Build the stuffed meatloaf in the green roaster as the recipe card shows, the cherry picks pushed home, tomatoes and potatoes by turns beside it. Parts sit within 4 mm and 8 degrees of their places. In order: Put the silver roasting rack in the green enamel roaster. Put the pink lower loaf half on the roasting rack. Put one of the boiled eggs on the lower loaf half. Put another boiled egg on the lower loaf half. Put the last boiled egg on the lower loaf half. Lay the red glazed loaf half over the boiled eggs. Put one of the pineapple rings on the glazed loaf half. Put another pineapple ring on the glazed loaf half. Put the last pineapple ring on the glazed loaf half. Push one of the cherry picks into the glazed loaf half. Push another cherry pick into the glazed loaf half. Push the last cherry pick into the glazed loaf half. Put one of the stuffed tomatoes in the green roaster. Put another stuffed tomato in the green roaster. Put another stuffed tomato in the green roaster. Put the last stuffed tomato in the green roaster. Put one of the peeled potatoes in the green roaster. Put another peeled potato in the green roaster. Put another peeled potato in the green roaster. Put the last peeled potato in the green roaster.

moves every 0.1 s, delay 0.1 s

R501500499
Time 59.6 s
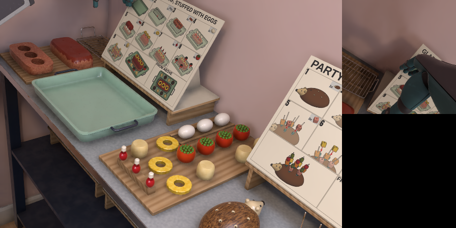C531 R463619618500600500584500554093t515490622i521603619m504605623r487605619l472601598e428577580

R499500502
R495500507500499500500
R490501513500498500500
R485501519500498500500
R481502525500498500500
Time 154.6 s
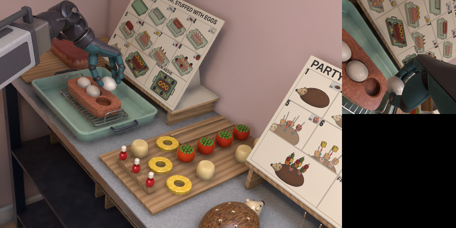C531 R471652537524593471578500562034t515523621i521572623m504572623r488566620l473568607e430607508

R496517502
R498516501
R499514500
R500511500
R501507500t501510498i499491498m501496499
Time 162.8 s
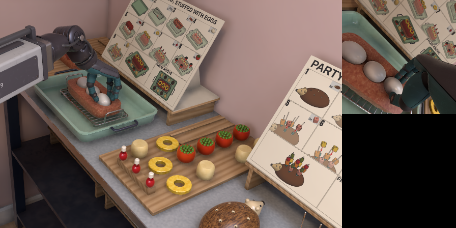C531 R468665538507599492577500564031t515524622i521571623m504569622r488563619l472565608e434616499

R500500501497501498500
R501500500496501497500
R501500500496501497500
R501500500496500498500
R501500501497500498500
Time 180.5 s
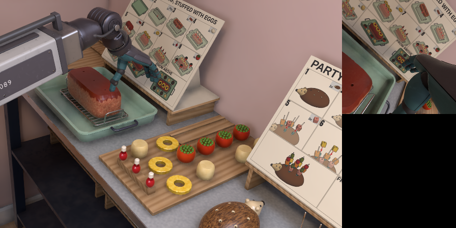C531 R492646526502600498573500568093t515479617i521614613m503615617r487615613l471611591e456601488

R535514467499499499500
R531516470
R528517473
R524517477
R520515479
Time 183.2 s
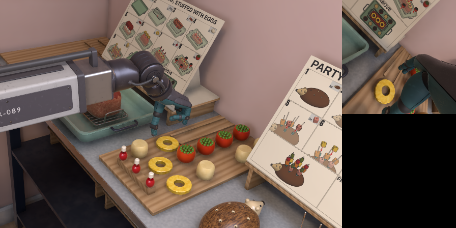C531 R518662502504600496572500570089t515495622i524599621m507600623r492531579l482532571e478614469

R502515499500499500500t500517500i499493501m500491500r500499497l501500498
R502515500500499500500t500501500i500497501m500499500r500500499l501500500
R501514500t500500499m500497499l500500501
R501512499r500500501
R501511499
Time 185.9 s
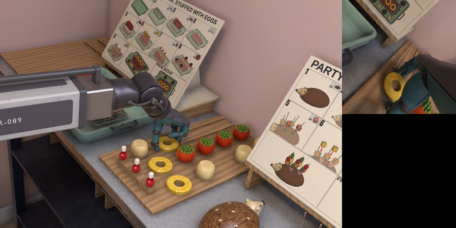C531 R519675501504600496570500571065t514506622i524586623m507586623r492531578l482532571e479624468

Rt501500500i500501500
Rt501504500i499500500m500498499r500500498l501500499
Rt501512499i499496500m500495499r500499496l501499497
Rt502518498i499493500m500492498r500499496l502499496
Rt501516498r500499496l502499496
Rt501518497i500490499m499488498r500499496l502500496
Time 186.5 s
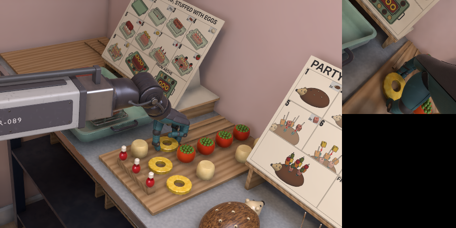C531 R519675501504600496570500571057t515511622i523583623m507583623r492530575l482531568e479624468

Rr500499496l501500496
R501499500t501518497r500499496l501499496
R501498500i499491500r500499496l501499496
R501496500t500514498i499493500m500491499r500499496l501500497
R501494500r500499496
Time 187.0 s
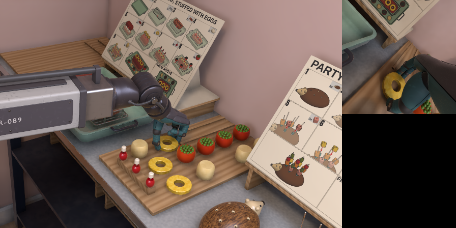C531 R519675501504600496570500571056t515511622i524583623m506582623r492529570l484530561e479624468

R501493500t500513498r500499496l500501498
R501493500r500500496
R501492500t500512498l500501498
R501493500
Ri500493500m500492498r499501498
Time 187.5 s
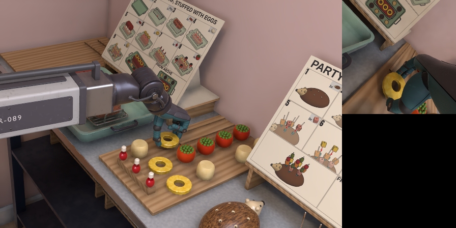C531 R519671501504600496570500571057t515511622i523583623m506582623r492528565l483531557e479621468

hold
hold
R499493501
R497485501
R496477501t499513498m500491499
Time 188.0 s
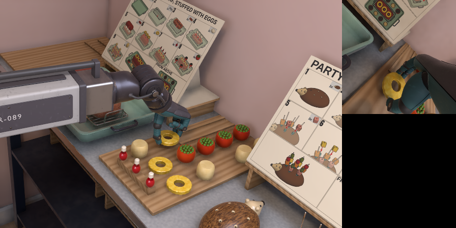C531 R519670502504600496570500571057t515511622i524583623m506582623r492529564l483531556e479620468

R496471501
R492465504
R487462507
R481466514
R475474522500502501500
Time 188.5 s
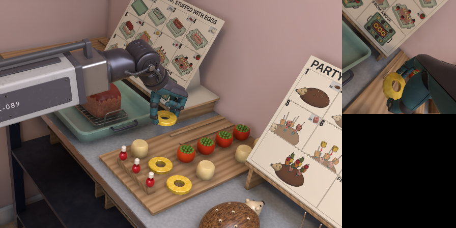C531 R514653503504600496570500571057t514511622i524583623m506583623r492529564l483531556e475606469

R471485527500503501500
R470494530500503500500
R469498531500503500500
R468499531501503500500
R468500530501502501500
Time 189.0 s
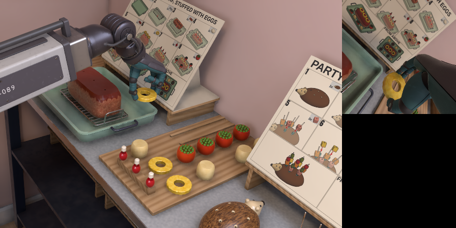C531 R498645517504600496574500568057t514511622i524583623m506582623r492529564l483531556e460600481

R468501530500502501500
R469502531500503500500
R469502532500503500500t501512498
R469501531501503501500
R469501530501502501500
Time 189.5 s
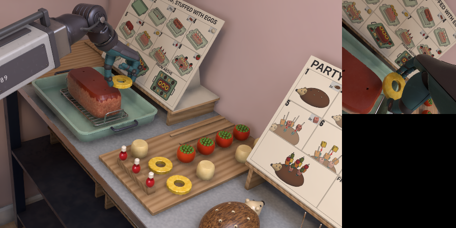C531 R480646533504600496577500563056t514511622i524583623m506582623r492529564l483531556e445601495

R470501530500502501500
R470500530500503501500
R470501530500503500500
R472502530500503500500
R475504527
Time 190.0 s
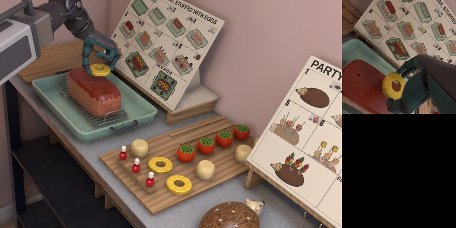C531 R462646549504600496581500559056t514511622i524583623m506582623r492529564l483531556e430601509

R478506523501501501500
R483508517501501501500
R488508513
R494508509
R497507506
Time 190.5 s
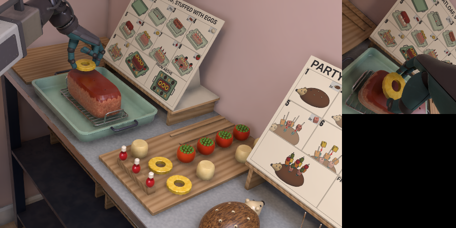C531 R451650560503600496582500557056t514511622i524583623m506582623r492529564l483531556e421603519

hold
hold
hold
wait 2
R502499499
hold
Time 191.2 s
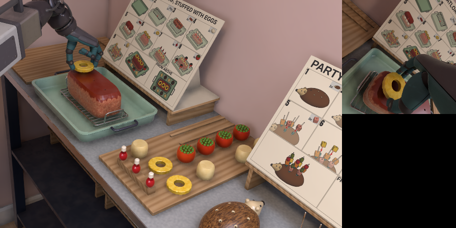C531 R449652561503600496582500557056t514511622i524583623m506582623r492529564l483531556e420605521

hold
hold
R501503500
R501506500
R501506500
R501505500t501512498i498493500m501491499
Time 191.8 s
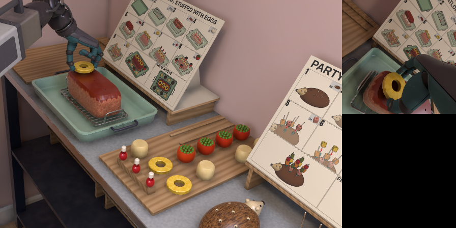C531 R450652561503600496582500557056t514511622i524583623m506582623r492529564l483531556e420606521

R501504500
R501503499
hold
hold
R502500500
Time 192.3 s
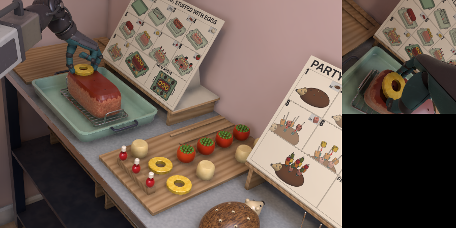C531 R449655561503600496582500557057t515511622i523583623m507582623r492529564l483531556e420607521

hold
Rt500509499i499494500m500494499r500500499
Rt500503500i500498500m500498500
Rt500499500i500501500m500501500r499500500
Rr499500500
Ri500501500m500501500r500501500
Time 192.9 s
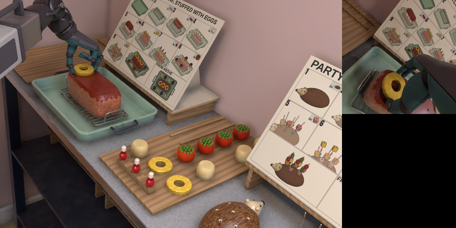C531 R450655561503600496582500557059t515510622i523584623m507583623r492529564l483531556e421607521

Rt500499500i500501500m500501500r501500500
Rt500497500i500503500m500503500l500500501
Rt500493500i500507500m500507500r500500503l500499504
Rm500507500r499501507l500499507
Rr499501505l500500505
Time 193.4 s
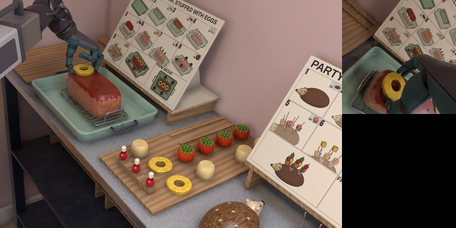C531 R450655561503600496582500557064t515508622i523587623m507586623r492529565l483531557e421607521

Rr500501503l499501508
Rr500501503
Rm499500500r500501503l500501505
Rt500501500r500501503
Rr500501503l500501502
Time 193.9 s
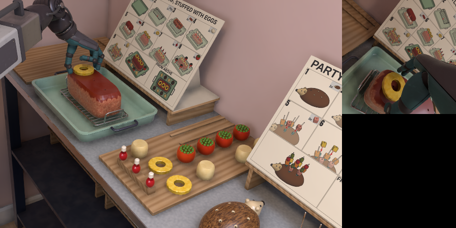C531 R450655561503600496582500557075t515502622i523592622m506592623r492531575l482531567e421607521

Rl500501502
Rr499500502l500501502
R501499499
R501494499
R501487499l501500501
R505480495500499500500
R511477490500498500500
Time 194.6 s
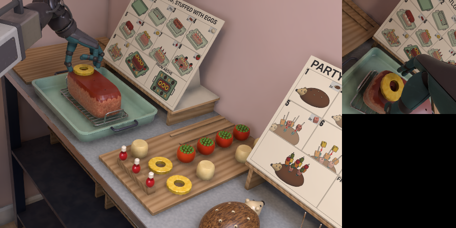C531 R450652561503600496582500557074t515503622i523592622m506592623r491531578l482532570e420605520

R521482479500495500500
R530489470500493500500
R535494465500492500500
R536496464500491500500
R537497464500491500500
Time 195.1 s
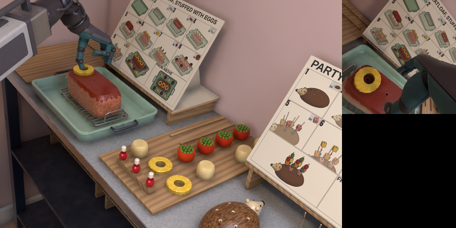C531 R461644550503600496576500565074t515503622i523592622m506592623r491531578l482532570e431599508

R538497464500491500500
R538497463500491500500
R538498462500491499500
R536499461499491499500
R534501459499491500500
